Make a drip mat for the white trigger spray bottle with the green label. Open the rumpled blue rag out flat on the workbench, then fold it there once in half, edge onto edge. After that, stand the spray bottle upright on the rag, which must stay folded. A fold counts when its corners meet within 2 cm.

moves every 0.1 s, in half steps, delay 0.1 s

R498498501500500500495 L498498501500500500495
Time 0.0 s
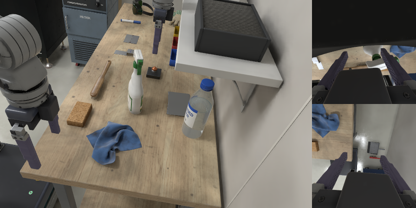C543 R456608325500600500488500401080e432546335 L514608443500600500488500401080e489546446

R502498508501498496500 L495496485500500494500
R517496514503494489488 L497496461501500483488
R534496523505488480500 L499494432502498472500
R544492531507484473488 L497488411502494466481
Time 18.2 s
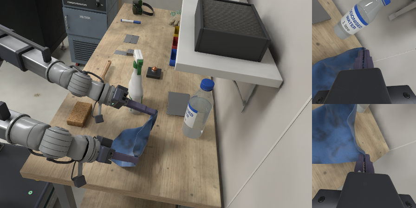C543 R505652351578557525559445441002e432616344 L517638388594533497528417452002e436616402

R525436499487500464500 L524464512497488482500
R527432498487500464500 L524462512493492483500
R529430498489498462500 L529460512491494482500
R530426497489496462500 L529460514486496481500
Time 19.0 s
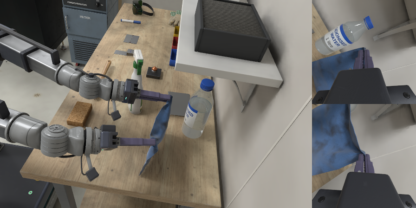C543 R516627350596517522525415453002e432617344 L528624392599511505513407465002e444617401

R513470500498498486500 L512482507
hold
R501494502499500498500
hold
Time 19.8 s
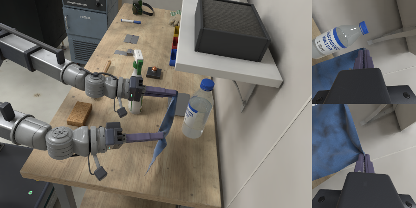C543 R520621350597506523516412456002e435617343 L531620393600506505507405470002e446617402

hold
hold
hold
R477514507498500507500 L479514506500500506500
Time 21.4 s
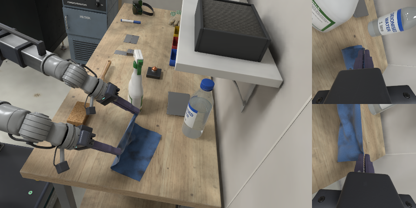C543 R490655357577561518563430467002e417617353 L501655401579561503559424473002e429617411

R462558511490500538500 L463558509497500540500
R456552513495498539500 L455554511501498539500
R446548514499496540500 L446548514505498538500
R436540517505496538500 L436540517509496537500
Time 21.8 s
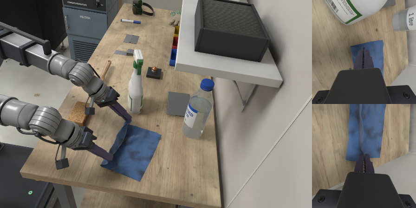C543 R482667359558580513579447470002e421617357 L494667403560580503577443474002e433617413

R429532521509494537500 L431534520515496535500
R431524520510494533500 L430526518520494534500
R436518517511494530500 L437518519522494531500
R451510512509496522500 L452510514520494525500
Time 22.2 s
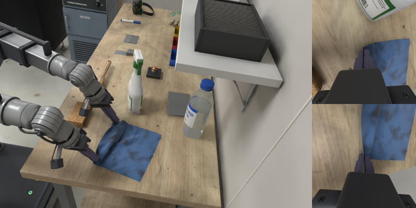C543 R469674363537591518591469472002e422617357 L481674407539591512589465472002e433617411

R465504510506498515500 L465504510516494518500
R481500506504498507500 L483500505509496510500
L492500502
R500498500501500502500 L498500501501500502500
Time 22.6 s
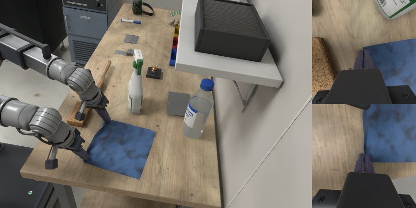C543 R461675365526594523594481472002e421617356 L473675409527594523594480472002e434617407

hold
hold
L501498502
R498498501500500500526 L501498502500500500526
hold
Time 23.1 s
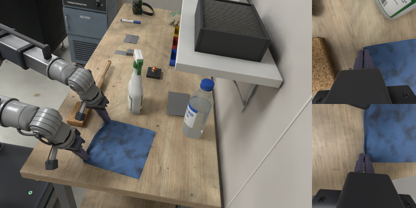C543 R461675365525594524594482472002e421617356 L473675409526594523594481472002e435617407

hold
hold
hold
hold
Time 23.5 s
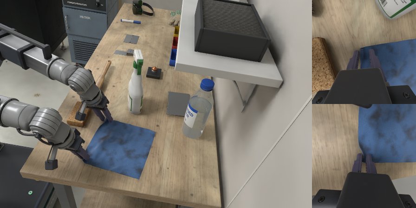C543 R461675365525594524594482472014e421617356 L473675409526594523594481472028e435617407

hold
hold
hold
R501490502509500495500 L500490500509500495500
R502482501520498490500 L502482499520498490503
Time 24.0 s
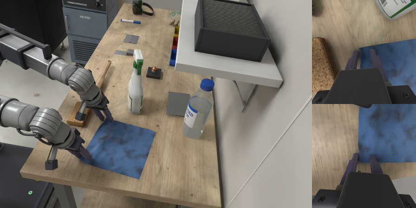C543 R461675365525594524594482472028e421617356 L473675409526594523594481472028e435617407

R508470498530496489503 L508472498530498489500
R517464495535496490500 L517464495535496490500
R549462488534496494500 L547462490534496494500
R578466481530496497500 L578466483530496497500
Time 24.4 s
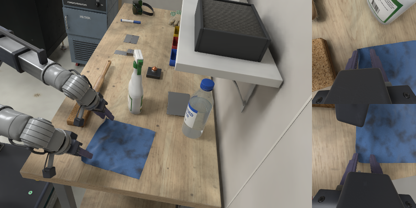C543 R463671364530587540594481470028e420617347 L475671408531587539593480470029e434617398

R601476474523496501500 L601476476523496501500
R605486475514496506500 L605486475514496504500
R605494473507496508500 L604494478507496508500
R603502474501496510500 L602502478501496512500
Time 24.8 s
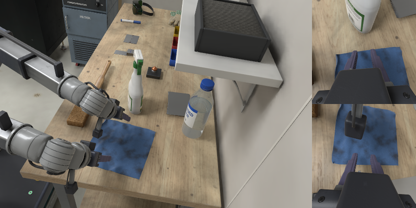C543 R483666359527579555595488471031e445617333 L495666404529579554595486470031e459617383

R603508474496496514500 L604510478496496516500
R598514478492496517500 L600514477492496517500
R584516481491496517500 L584516481490496515500
R561514486489498514500 L561514488489498514500
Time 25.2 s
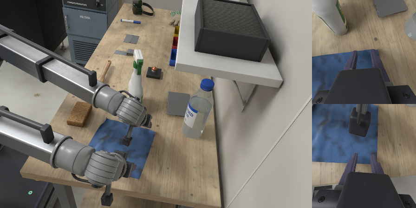C543 R501668354519582554596495473031e465617329 L513668400520582554596495473031e478617379

R533508490 L532508495
R510500497497500503500 L510500499
hold
hold
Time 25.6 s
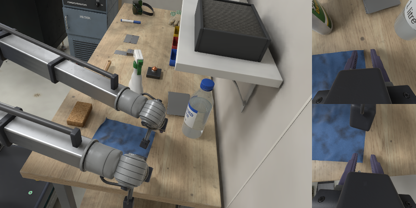C543 R509671352513585550597500474031e477617329 L521671398514585550597500474031e490617379

L498498501
R499500502498500499500 L500500500496500501500
R498506501492500500500 L500506500492500502500
R498512499487500504500 L502512501487500504500
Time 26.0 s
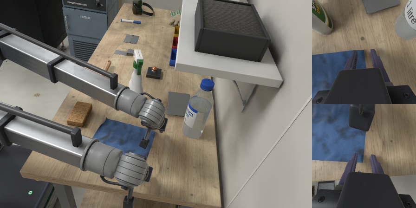C543 R509671352513586550597500474031e477617329 L521670398514586550597499474031e490617379

R497516497483502505500 L501516502482502503500
R498516499481502506500 L501516502480502504500
R498516499478502504500 L498516501478500504500
R500514500478500504500 L500514500479500506500
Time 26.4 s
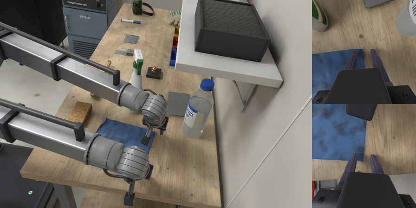C543 R509674352511591540596500474031e478617334 L522674398512591540596499473031e491617384

R498512501479500506500 L500514500479500506500
R498510501481500506500 L499510502481500506500
R499506502485500505500 L498506501485500505500
R499502502490500503500 L498502501490500503500
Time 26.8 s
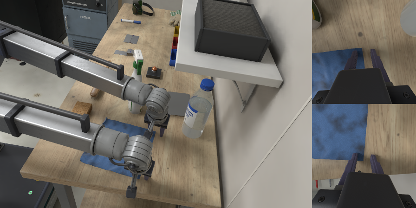C543 R509677351507596527596500473031e480617341 L522677398508596527596499474031e494617391

R500502500494500502500
hold
hold
R500500500500500500470 L500502500498500499469
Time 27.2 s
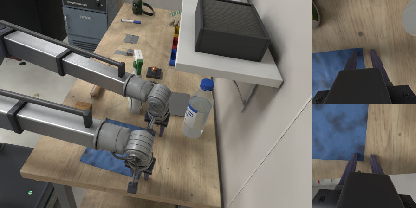C543 R509677352506597523596500473030e481616343 L522677398507597523596500474031e495616393

hold
hold
L501502502500500500500
hold
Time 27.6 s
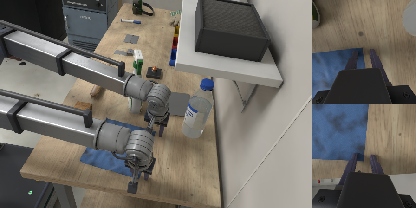C543 R509677352506597523596501473028e481616343 L521677398506597522596500474025e494616394

hold
hold
L506502498
hold
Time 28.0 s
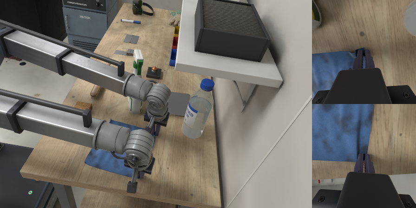C543 R509677352506597523596500473003e481617343 L521677398506597522596500474005e494617394

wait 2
R502498499500500487500 L504498499500502487500
R501494502501502477500 L502494499501504477500
R495488504502504466500 L496488499502504466500
R489480505501504462500 L490480503501504460500
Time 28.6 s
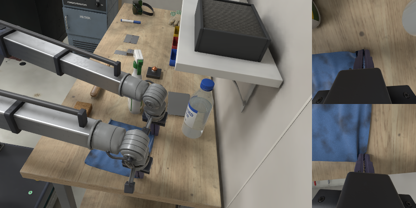C543 R509677352513596523596494473002e476617343 L521677398513596523596493472002e490617394

R481472506500506458500 L480472504500504458500
R475466507498506457500 L474464505498504457500
R471462508498506457500 L472460504498506457500
R467456510496506457500 L466456506496506457500
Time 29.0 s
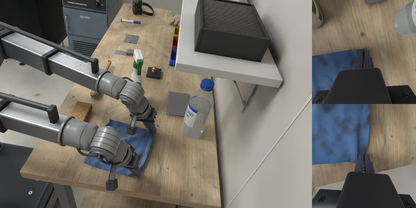C543 R506673353538590522590469470002e458617345 L518673398539590522590468470002e471617396

R458452512494506458500 L457452509494506460500
R446450514493506460500 L444450514493506462500
R428460519494504473500 L427460520494504473500
R414474521497502482500 L413474522497502482500
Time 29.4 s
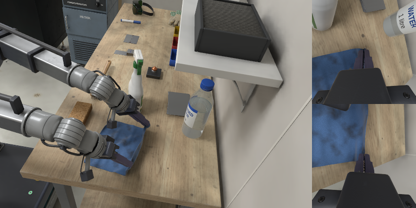C543 R498665355562576517577445468002e435617350 L510664400562576517577444468002e449617401

R405488524 L405486524
R405498524502498499500 L405498524502500499500
R409516523505496515500 L409516523505496515500
R418532520506494527500 L418532520506494527500
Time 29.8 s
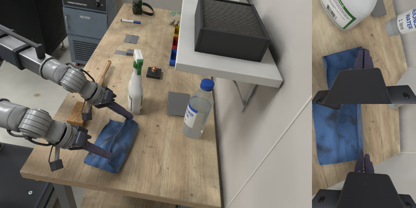C543 R478662360568572517573439468002e410617356 L490662404568571516572439468002e425617408

R437536514507494529500 L437536514507494529500
R459528510507496523500 L457528510505496524500
R479514506505498515500 L479516506504496513500
L492504502502498508500
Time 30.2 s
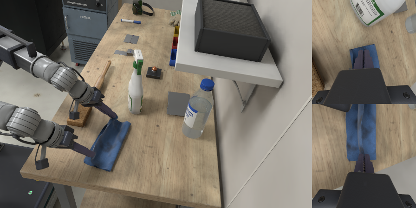C543 R467667362555581521582452468002e409617355 L479667407556580521582452469002e423617407

R498500501 L498500501501500502500
L500498500
hold
hold
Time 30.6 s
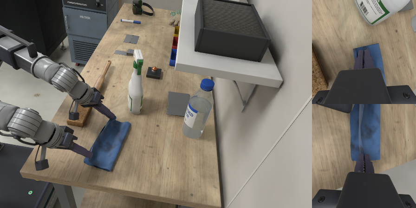C543 R466668362552582522584456468002e409617355 L478668407553582522583455469002e424617407

R500504500500500506500 L502506499500500506500
R499512498500500513500 L504512499500500515500
R499518498502500520500 L504518501502500520500
R499520496500498523500 L502520501502500522500
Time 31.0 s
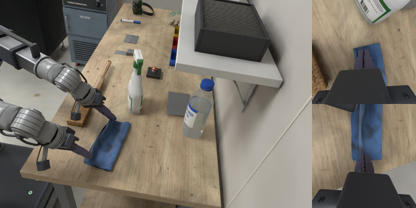C543 R466670362546586523587462468002e413616355 L479670407547586522587461468002e428616406

R498520499503498524500 L498520501503498524500
R494518500503496524500 L496518501503496524500
R488516503503496524500 L488516503503496524500
R483512505503496524500 L483514505503496524500
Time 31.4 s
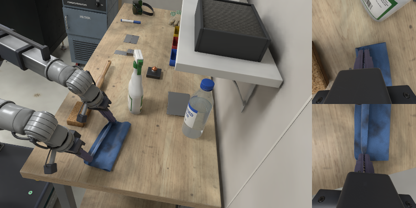C543 R465674362533591525592475469002e420616353 L478674407534591524592474469002e434616405

R481508506504498520500 L481508508504498520500
R483504505503498516500 L485504506505498515500
L491500505
hold
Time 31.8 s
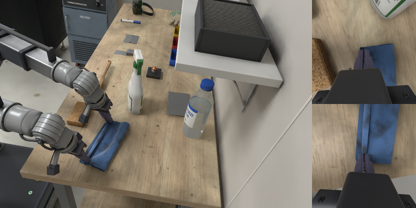C543 R462676363521594527595487471002e425617352 L475675408522594527595487470002e439617404

L498498501
hold
hold
R499492502504502493500
R499486502506502484500
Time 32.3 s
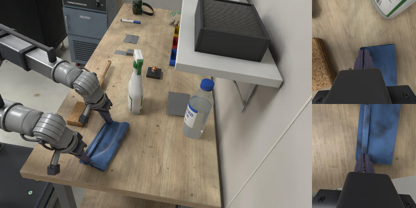C543 R462676363521594527595488471002e425617352 L475675408521594527595487470002e440617403

R495478504508504477500
R493474504511506474500
R486470508512508476500
R480474510511510482500
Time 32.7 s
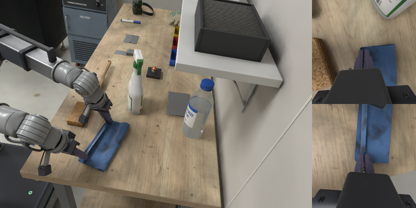C543 R461671363538587533590474465002e413617351 L475675408521594527595487470002e440617403

R483494507504508499500
R490512503499504517500
R498524499491500528500
R499526498490498530500
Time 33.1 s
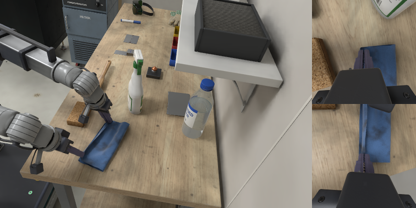C543 R458672364535588532590478462002e411617352 L475675408521594527595487470002e440617403

R499520498491498526500
R500512500493498519500
hold
hold
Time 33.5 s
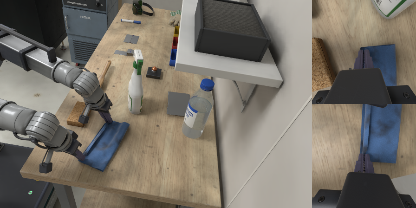C543 R459675364521594528593490464002e421617353 L475675408521594527595487470002e440617403

hold
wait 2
R498498501500500500522 L501498502498500501522
hold
hold
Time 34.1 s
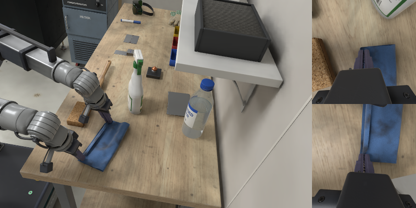C543 R458675364521594527593490464002e421616353 L475675408521594527595487471004e440616404

hold
hold
hold
hold
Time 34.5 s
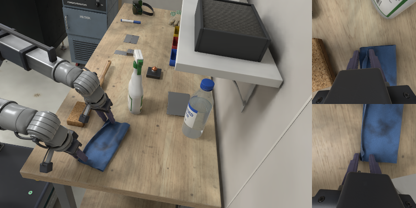C543 R458675364521594527593490464024e421616353 L475675408521594527595487471024e440616404

hold
R495498504 L494498502499504498500
R487498506497502497500 L485498506494510493500
R480496510495504491500 L478494509492514488500
R478492511497504484500 L478488511492514479500
R483484507500504479503 L483480507496512472500
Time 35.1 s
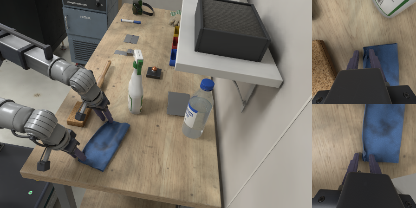C543 R456675365523594526592487463024e418616355 L473675409526594523592482466024e434616407

R490478503505504474500 L490472503499508469500
R496470501510502470500 L494468502503504468503
R498464501514502469500 L498466501506502469500
R498464501513500473500 L499466502507500475504
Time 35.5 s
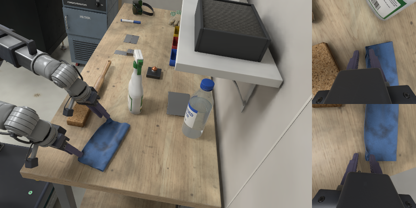C543 R454672366539588527588473461027e406616356 L471671410545587520585465461024e421616410

R498468501510500478500 L500472500509500481500
R501478502508500485500 L500480500507500488500
hold
R500496500
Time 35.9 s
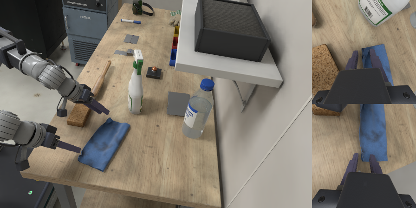C543 R454666366552579534583463458027e398617353 L471666410557578524579455458028e414617409

R500498500
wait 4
R501498502
hold
hold
hold
R516498518506494505503 L498492515501498498500
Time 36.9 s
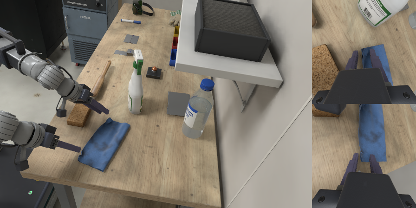C543 R454666366553578534583463458027e398617353 L470666410558578524579455458028e413617409

R532496537513486509506 L496488528504496493500
R547494553520480513500 L495484541506494492500
R551488560523478514508 L495482547507492490500
R557480565525476514500 L494482550505490490500
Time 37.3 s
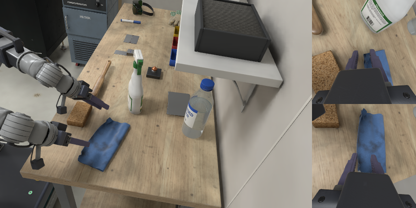C543 R462665375542577549590474464035e412617352 L470663417561574529578452459028e411617412

R557474565526476511500 L494482552506490492500
R555470565528476510500 L496484549506492492500
R555464565530476510505 L496486549504492493500
R557458565529476508500 L494488550504492493500
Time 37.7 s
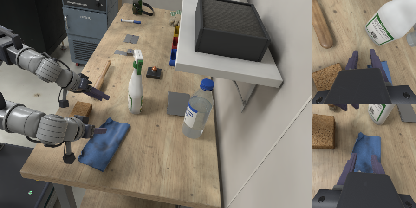C543 R471660386529570565595485474039e427616351 L469660425562570534578450462028e409616416

R557454565531478507500 L496488551503490495500
R557448565531478507500 L496490551503490495500
R557444565531478506505 L498490549501490496500
R555440565533480505500 L498492549501490496500
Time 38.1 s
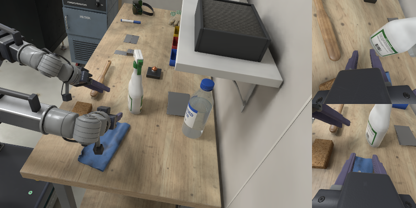C543 R483652398514556582599495487044e447616352 L468659435563567539578447466028e407616422

R555434565535480504500 L498494549501490498500
R555430565535482504500 L498494549501490498500
R554430561534484502503 L497496547499490498500
R544440552528486502500 L499498540499492498500
